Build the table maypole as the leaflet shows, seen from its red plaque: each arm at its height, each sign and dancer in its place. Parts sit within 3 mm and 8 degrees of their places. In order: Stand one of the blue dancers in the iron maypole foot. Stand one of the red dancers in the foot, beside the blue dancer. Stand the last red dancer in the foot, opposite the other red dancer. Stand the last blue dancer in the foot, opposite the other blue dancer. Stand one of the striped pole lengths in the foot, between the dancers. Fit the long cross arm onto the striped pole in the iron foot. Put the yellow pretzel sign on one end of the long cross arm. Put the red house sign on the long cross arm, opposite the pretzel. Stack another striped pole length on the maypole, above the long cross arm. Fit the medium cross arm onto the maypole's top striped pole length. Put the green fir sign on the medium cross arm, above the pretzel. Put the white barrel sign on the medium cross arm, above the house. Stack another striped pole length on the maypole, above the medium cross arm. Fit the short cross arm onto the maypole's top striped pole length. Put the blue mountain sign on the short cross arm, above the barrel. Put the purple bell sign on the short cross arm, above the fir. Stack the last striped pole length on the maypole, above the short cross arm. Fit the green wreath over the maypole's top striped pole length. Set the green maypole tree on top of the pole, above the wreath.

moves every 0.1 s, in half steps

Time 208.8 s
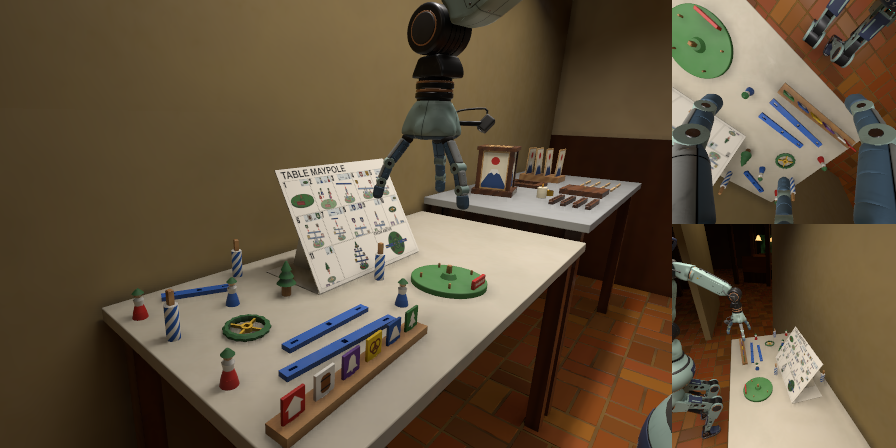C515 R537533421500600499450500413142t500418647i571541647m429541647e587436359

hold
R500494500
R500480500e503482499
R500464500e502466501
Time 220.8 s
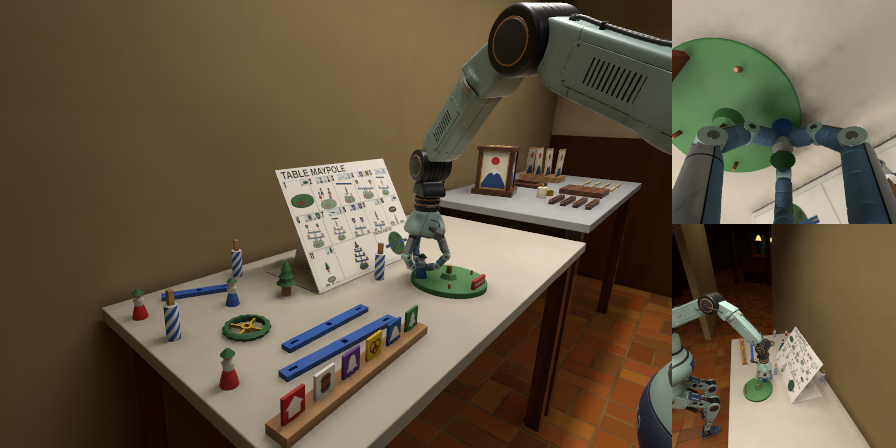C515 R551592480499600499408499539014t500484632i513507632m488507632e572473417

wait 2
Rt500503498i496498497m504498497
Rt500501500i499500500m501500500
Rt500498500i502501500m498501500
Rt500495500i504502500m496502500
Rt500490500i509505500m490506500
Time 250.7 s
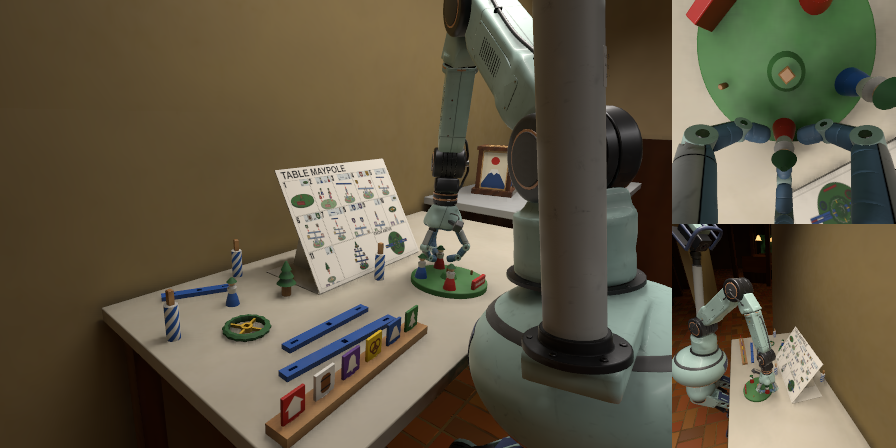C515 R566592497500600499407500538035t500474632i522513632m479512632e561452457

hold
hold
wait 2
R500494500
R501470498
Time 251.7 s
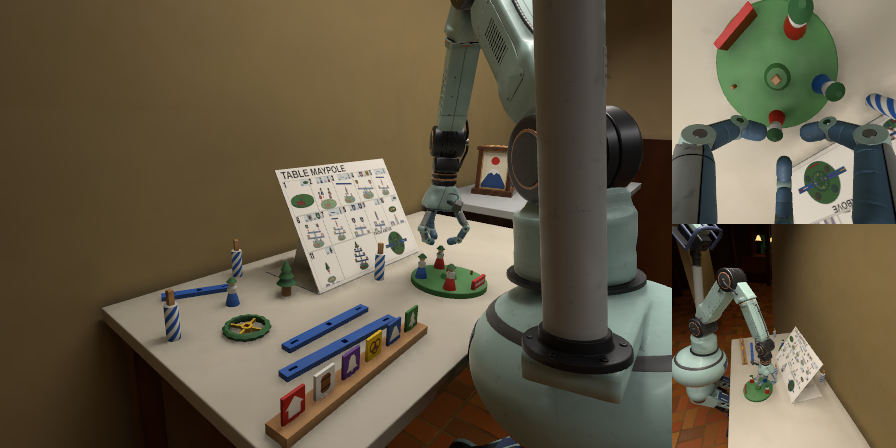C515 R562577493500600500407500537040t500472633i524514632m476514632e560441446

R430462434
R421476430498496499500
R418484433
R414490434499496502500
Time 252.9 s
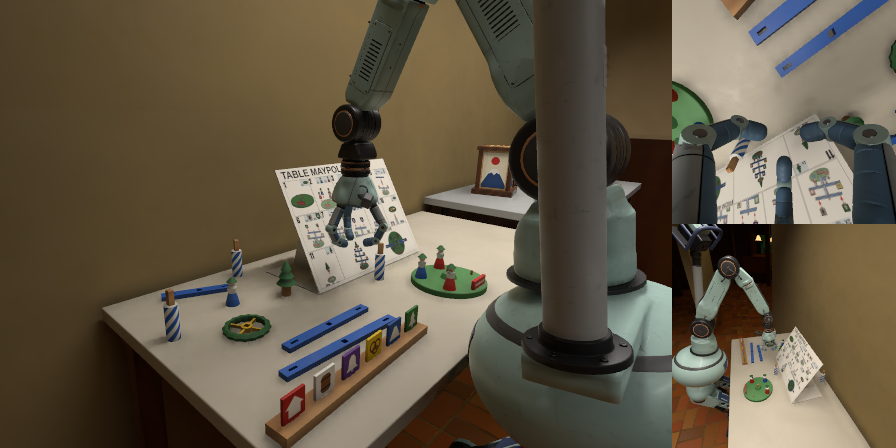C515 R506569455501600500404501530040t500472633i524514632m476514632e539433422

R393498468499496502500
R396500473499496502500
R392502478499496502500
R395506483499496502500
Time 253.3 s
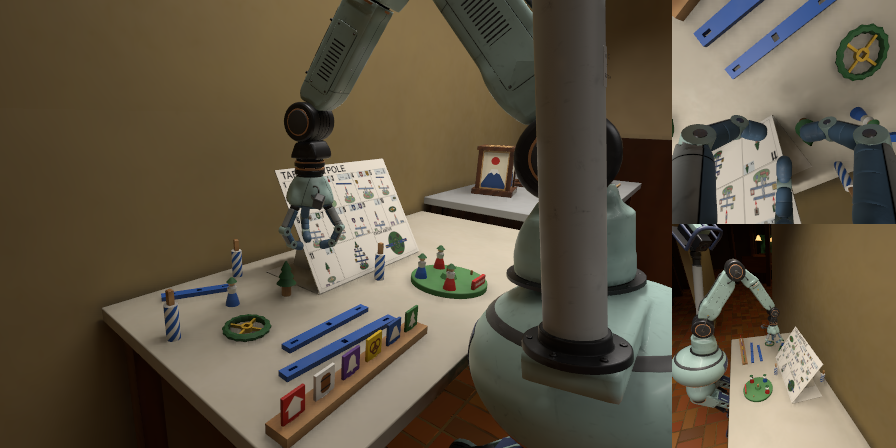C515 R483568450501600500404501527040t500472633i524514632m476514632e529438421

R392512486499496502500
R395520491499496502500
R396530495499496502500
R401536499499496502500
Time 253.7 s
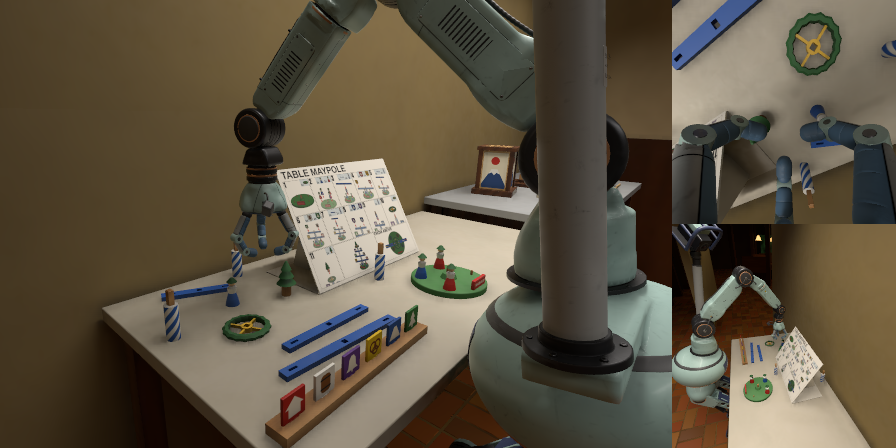C515 R460573447501600500403501524040t500472633i524514632m476514632e516449421

R411538501499496502500
R432532501
R454522502
R477510502
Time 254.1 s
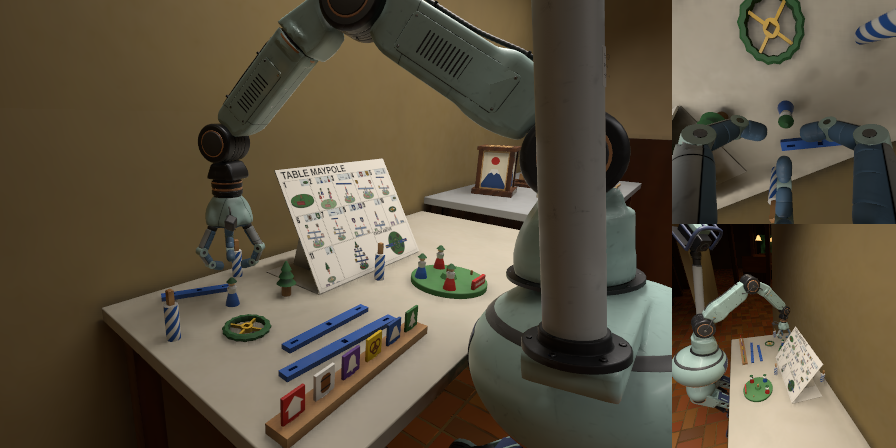C515 R444579447501600500403501522040t500472633i524514632m476514632e506460422

hold
hold
hold
R505522495t500502499
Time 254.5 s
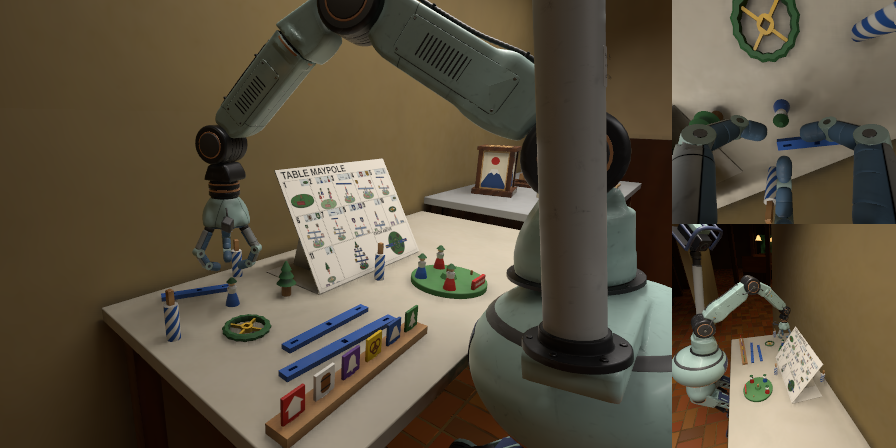C515 R444579447500600500403500522040t500472633i524514632m476514632e505461422

R510546492502498501500t500505499i497498499m503498499
R508560494t500503500i498499500m502499500
R503562497t500503499i497498499m503498499
R500552500t500504498i494497497m505497497
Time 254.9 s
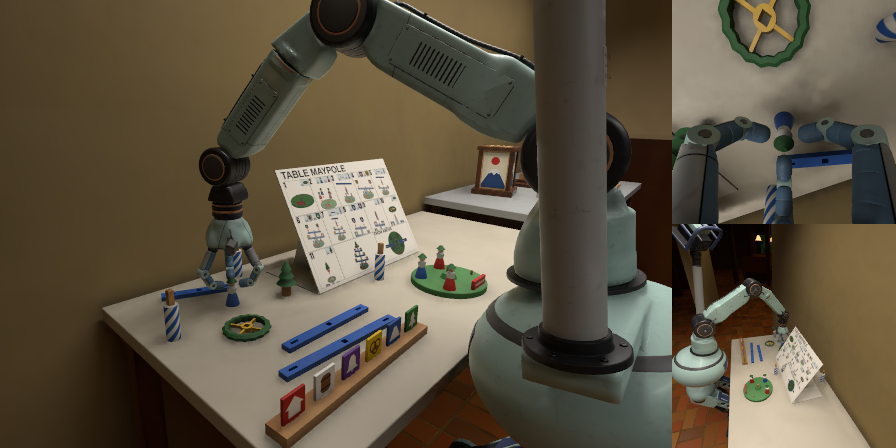C515 R445591446500600501402500521034t500475632i522513632m478513632e502467423

R500536500t500500499i499499500m501499500
R500518500t500498501i502501501m499500501
hold
hold
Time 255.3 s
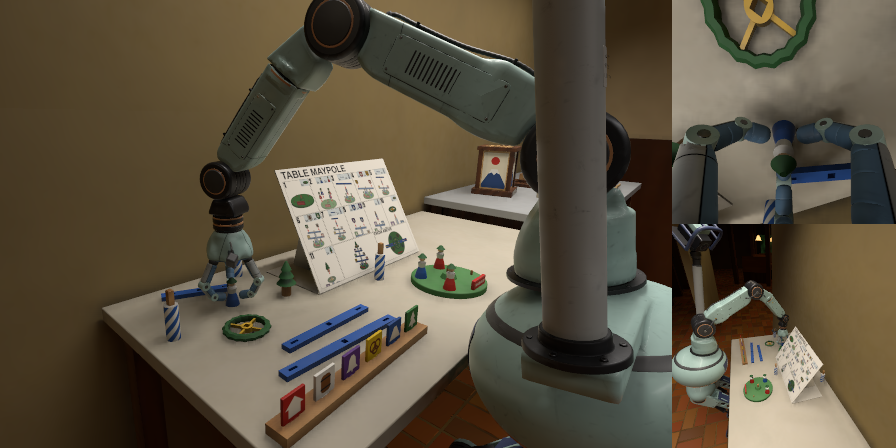C515 R445596446500600501402500521033t500475632i521512632m479512632e501470424

Rt500505501i496498501m503498501
Ri496498501
Rt500505500i496498500m504498500
Rt500504500i495497500m504498500
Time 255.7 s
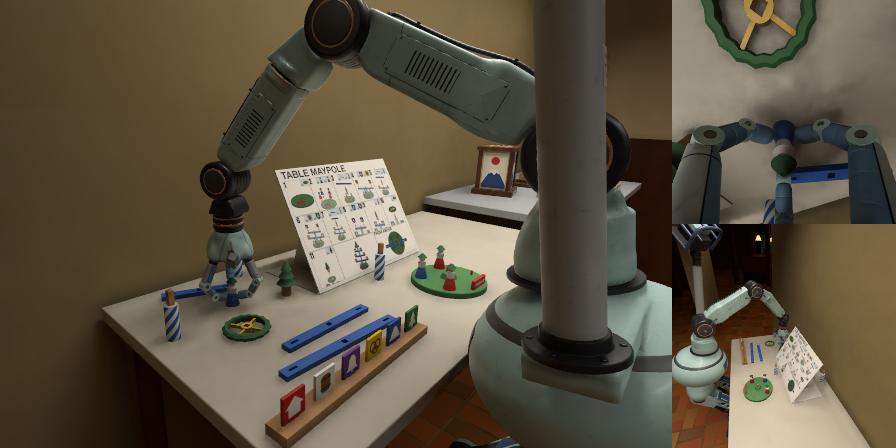C515 R445596446500600501402500521026t500480633i518511633m481510632e501470424

Rt500503500i495497500m504498500
Rt500503500m504498500
Rt500504500i495497500m504498500
Rt500504500i495497500m504498500
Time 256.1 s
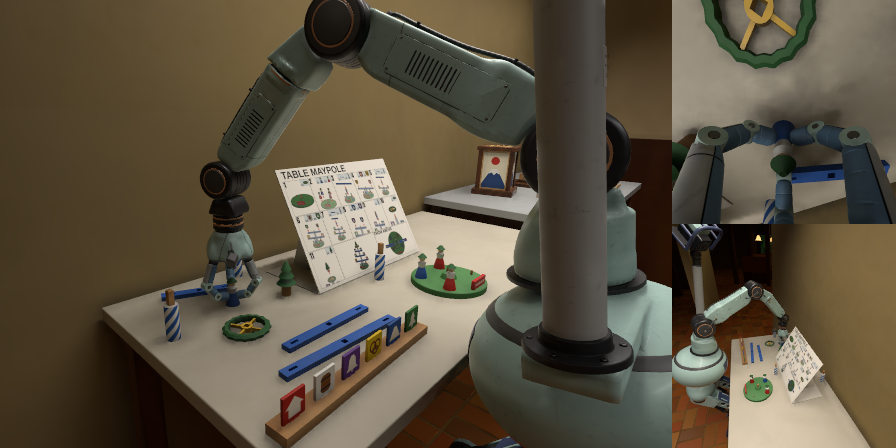C515 R445596446500600501402500521017t500483633i514508633m486508632e501470424

Rt500500499i499499499m504498500
Rt500501498i497498497m502499498
Rt500504497i494496495m505497496
Rt500505497i492496495m506497495
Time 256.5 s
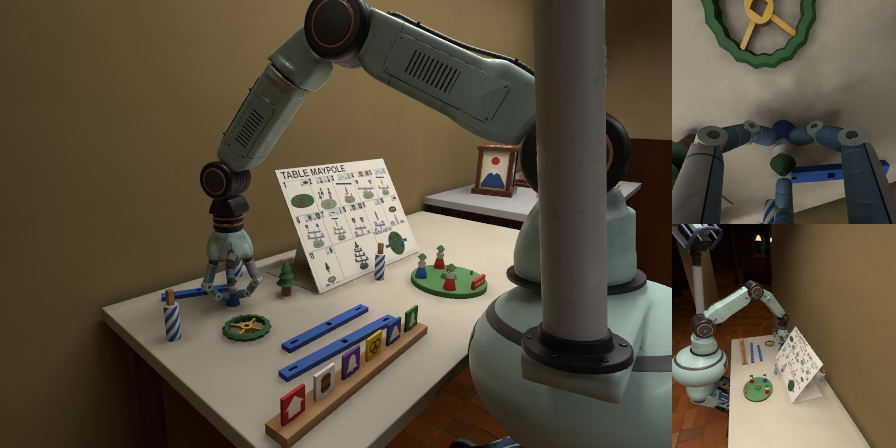C515 R445596446500600501402500521016t500483633i513508633m487508633e501470424

R500500500
R502494501
R502484501
R504470501
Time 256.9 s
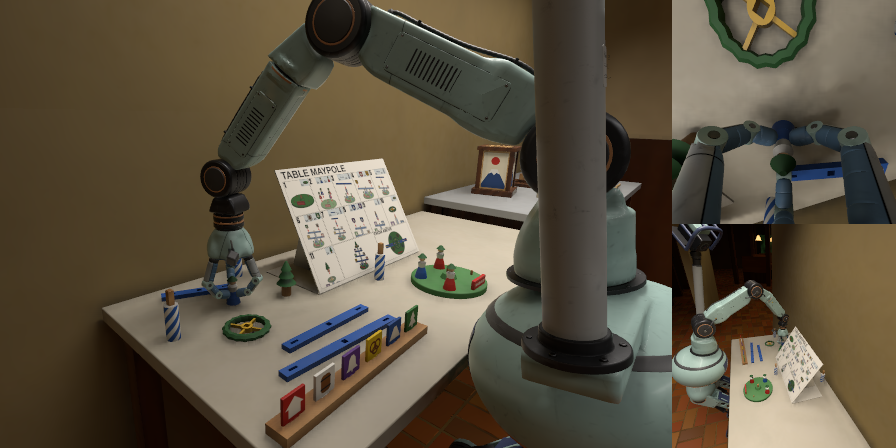C515 R445594446500600501402500521016t500483633i513508633m487508632e501468424

R510456503
R525434507
R540416513
R554412516498500499500
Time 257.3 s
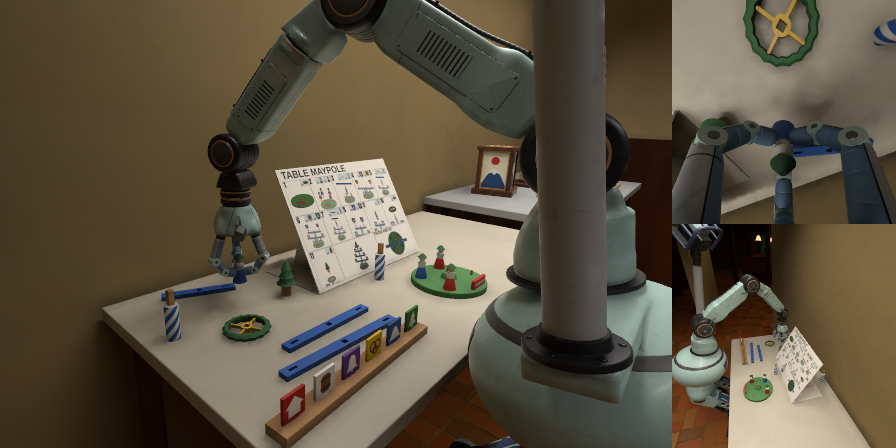C515 R450581448500600501402499521016t500483633i513508633m487508632e508457423

R561416518t500506497i491495494m507496495
R571426521t500507496i490494493m508495494
R581438523
R588452525
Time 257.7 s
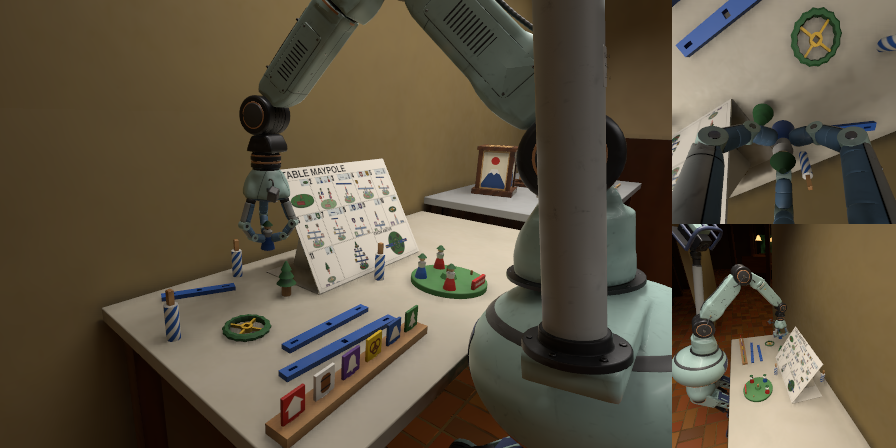C515 R466564452499600500402499521015t500484633i513507633m487507632e523443421

R594466527
R600480528
R602490529
R602498529
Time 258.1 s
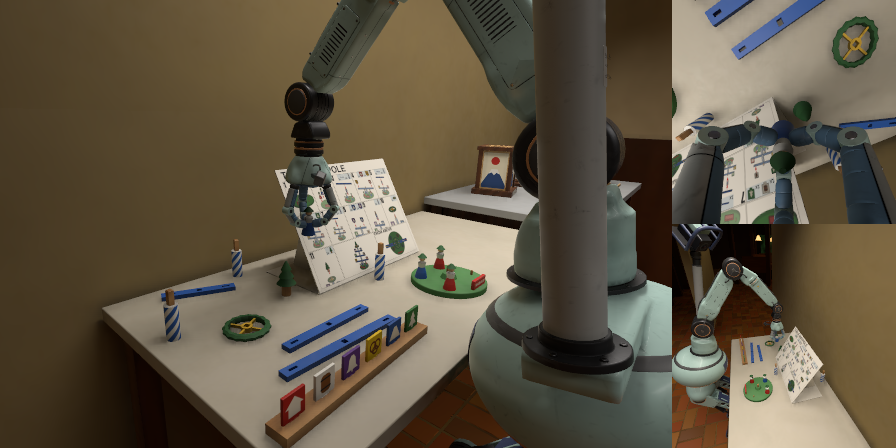C515 R487559458499600500402499521015t500484633i513507633m487507632e536434420

R602504529
R604508529
R604508529
R602508529
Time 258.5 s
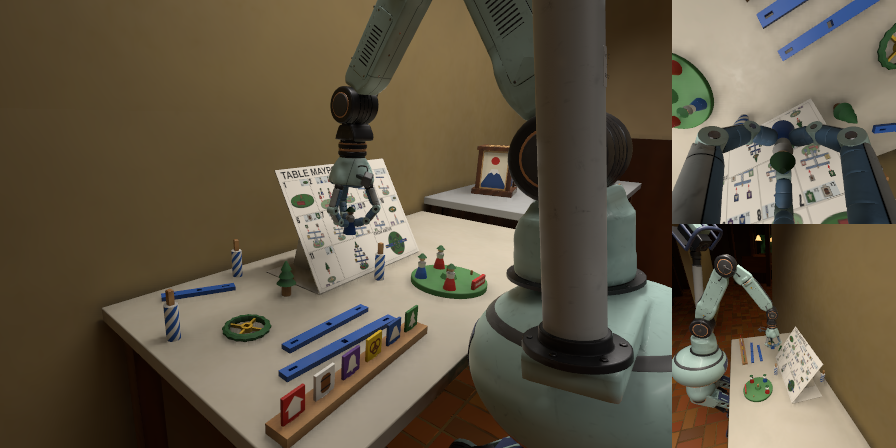C515 R509560464499600500402499521015t500484633i513507633m487507632e545431421

R604508529
R600508528
R600508528
R603508531
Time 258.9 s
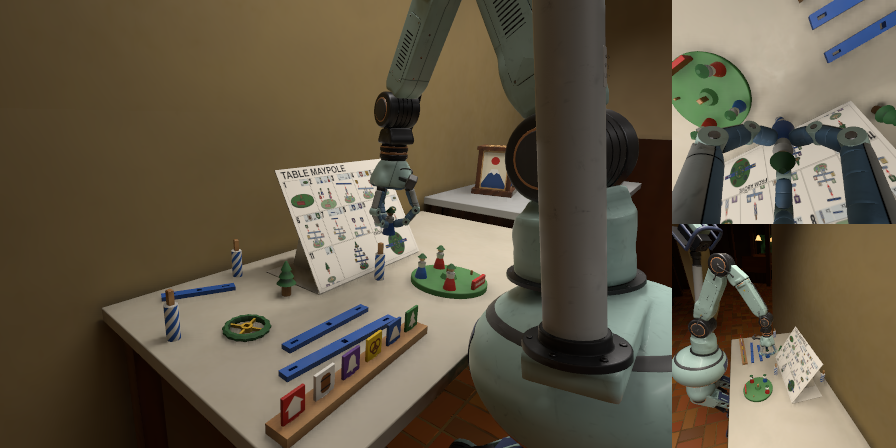C515 R531562470499600500402499521015t500484633i513507633m487507632e552429423

R602508529
R602508529
R602510529
R602516529
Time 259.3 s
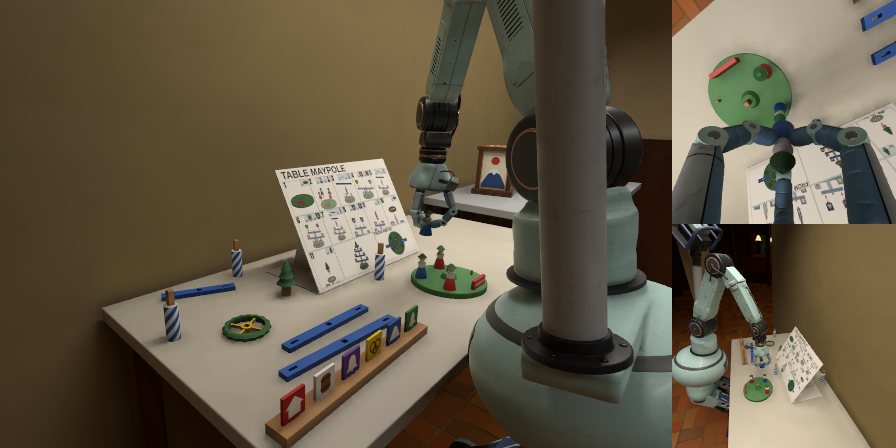C515 R554564477499600500402499521015t500484633i513507633m487507632e558430427

R598526530
R592540528
R587554525
R577566522
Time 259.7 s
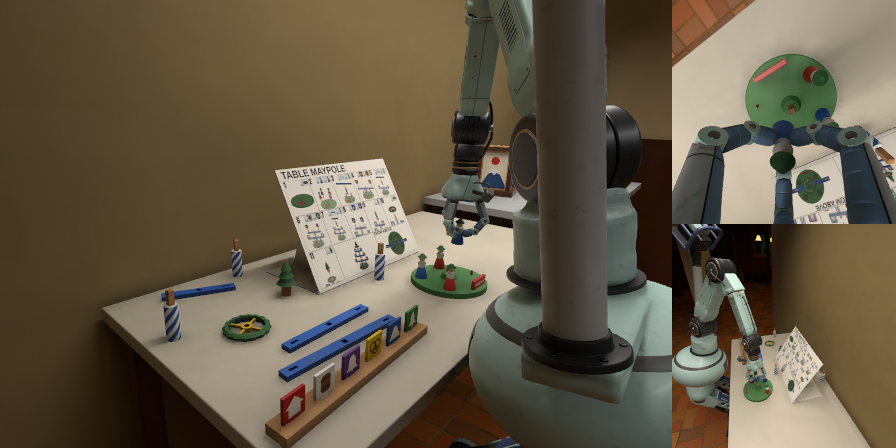C515 R574572482499600499402499522015t500484633i513507633m487507632e565435438

R563570521
R542564513
R521548508
R506526502
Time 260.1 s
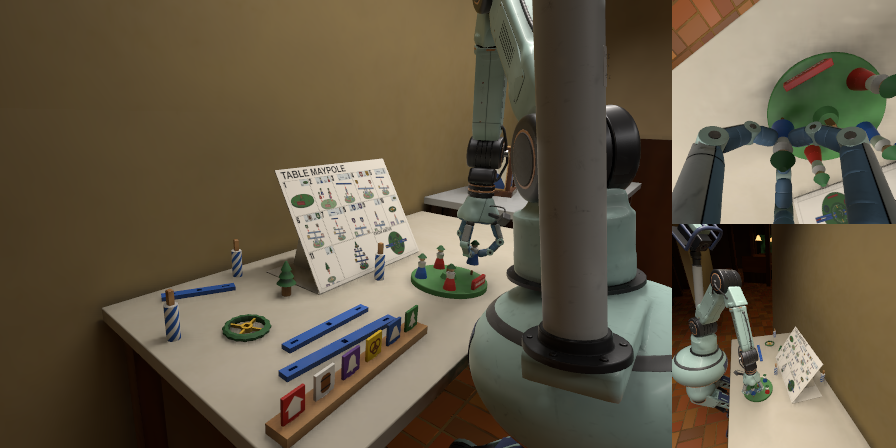C515 R583585485499600499402499522014t500484633i512507633m487507632e571443450

Ri492494495m507496496
Rt500505498i494495496m506497497
Rt500505497
hold
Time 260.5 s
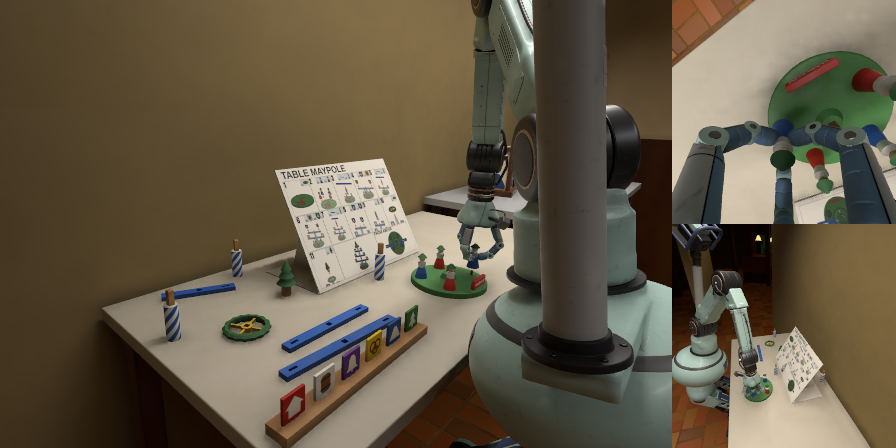C515 R584586485500600500402500522014t500484633i512507633m488507632e571444451

R498504499
R498506499498500499500
R498506499
R498508501
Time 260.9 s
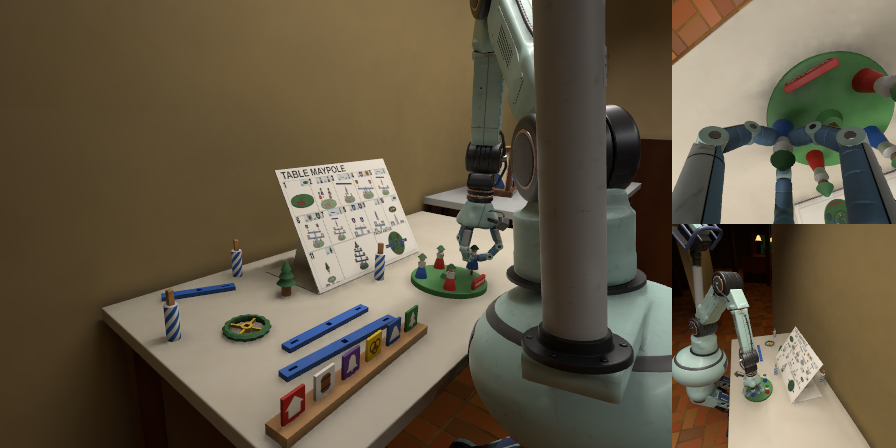C515 R583587485500600499402500522014t500484633i512507633m488507632e570445452

R498510499
R500510500
R500510500
R500510500
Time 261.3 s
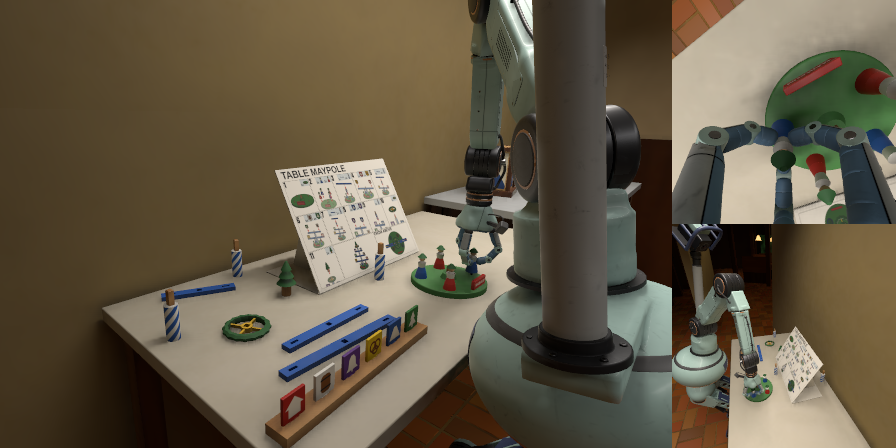C515 R583589485500600499402500521014t500484633i512507633m488507632e570446454

R500512500
R500512500m505496496
R500508500
R498506499
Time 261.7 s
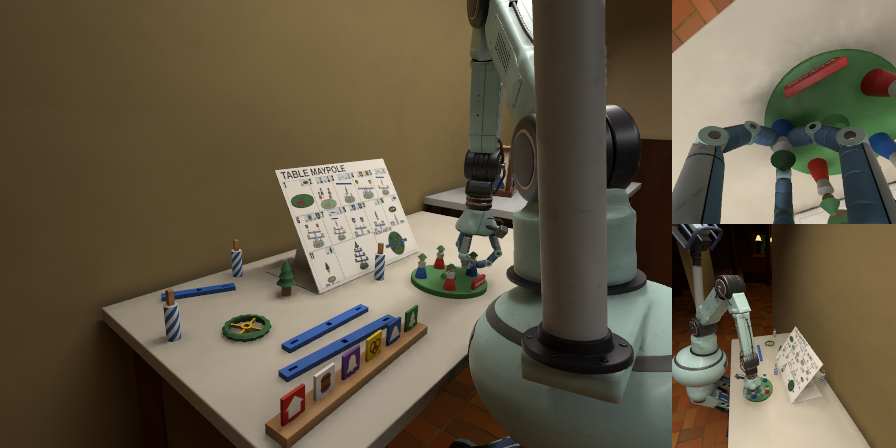C515 R583591485500600499402500521014t500484633i512507633m487507632e571448455

R498504499
R500500500t500506497i493495495m506496496
Rt500507496
hold
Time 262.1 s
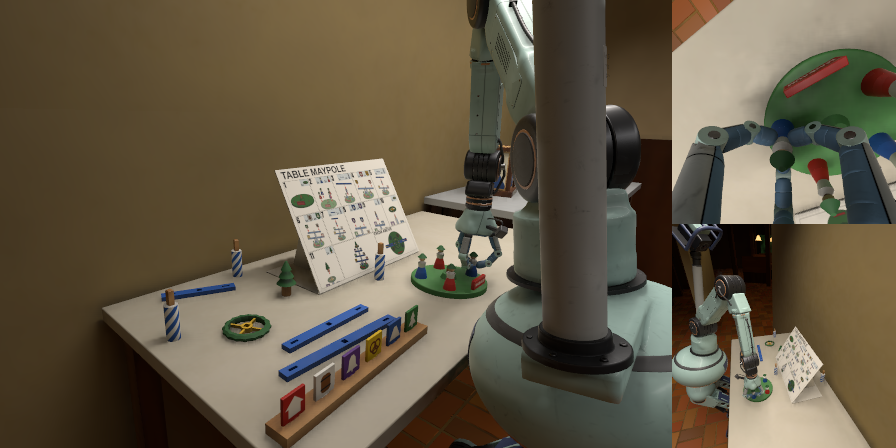C515 R583591485500600499402500521014t500484633i512506633m487506632e571448455

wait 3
Rt500505497i494496496m505497497
Rt500502499i498498499m502499499
Rt500499500i501500500m499500500
Rt500497500i503502500m497502500
Rt500495500i505503500m495503500
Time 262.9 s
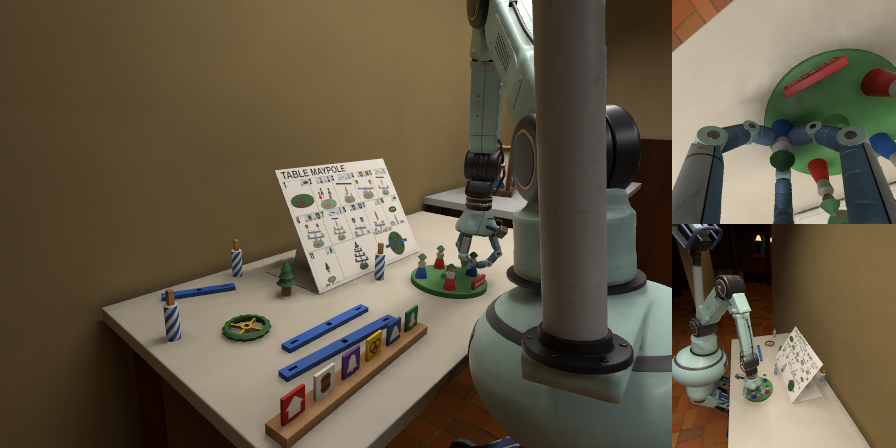C515 R583591485500600499402500522016t500482633i513507633m486507632e571448455

Rt500486500i513508500m488508500
Rt500490500i511507500
hold
R500496500
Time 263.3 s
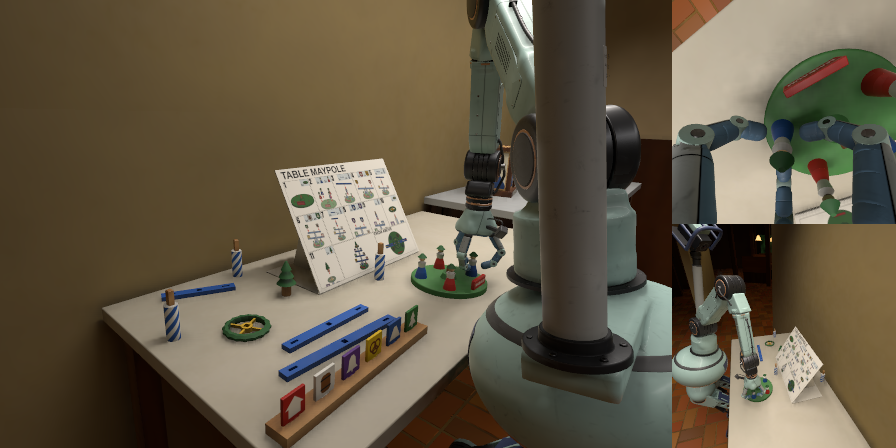C515 R583591485500600499402500522041t500471633i524514633m476514632e571448455

R498474499
R495448497
R472436487498500499500
R445438473
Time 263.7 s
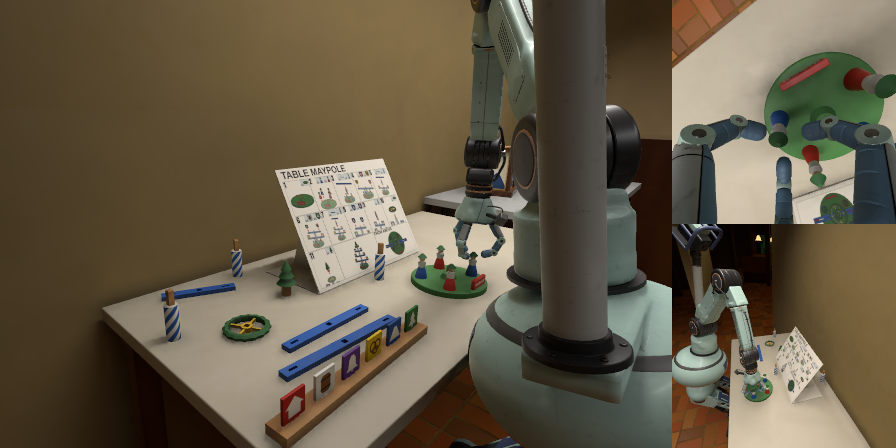C515 R581582484500600499402500522043t500471633i525515633m475515632e569441448

R419452462
R406470457500500500500
R400482455
R396488454
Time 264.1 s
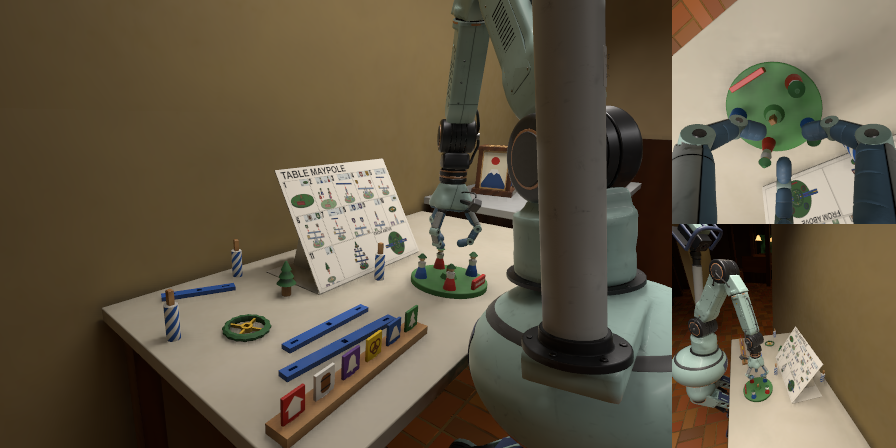C515 R561574475501600499402501522043t500471633i525515633m475515632e559434436

R396490454
R397492452
R397494452
R397496452
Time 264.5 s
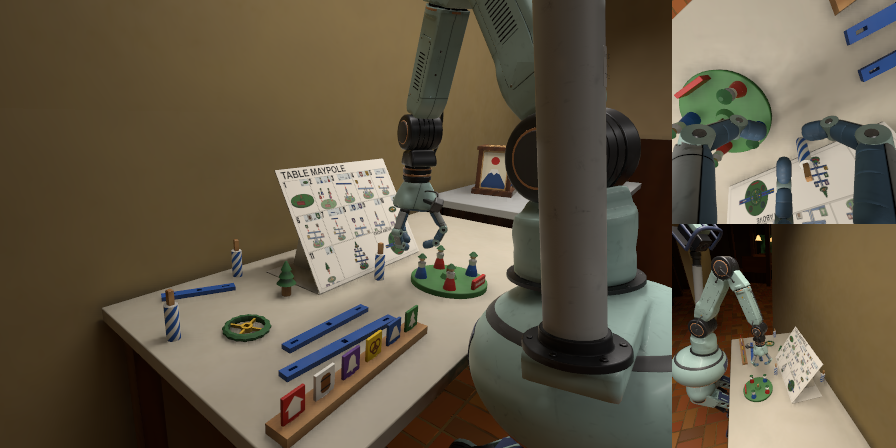C515 R539572465501600499402501522043t500471633i525515633m475515632e550432428

R397498452
R395498452
R393498451
R393498451
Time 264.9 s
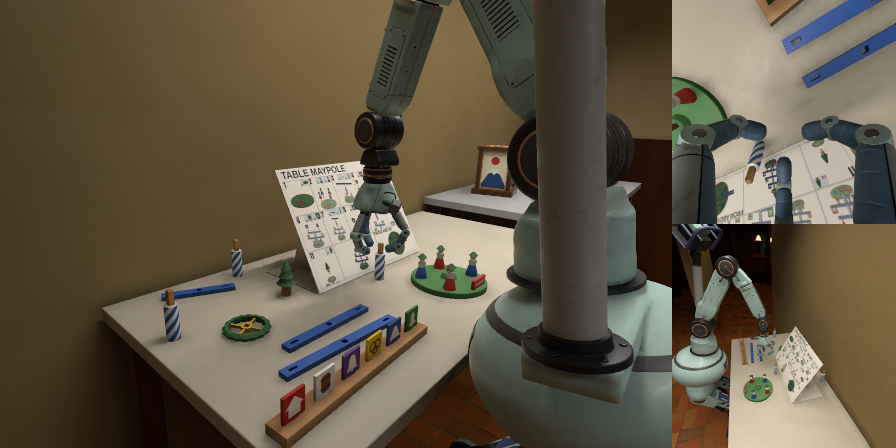C515 R517572454501600499402502522043t500471633i525515633m475515632e542432423

R396500454
R395500452
R397498452499500502500
R395498452
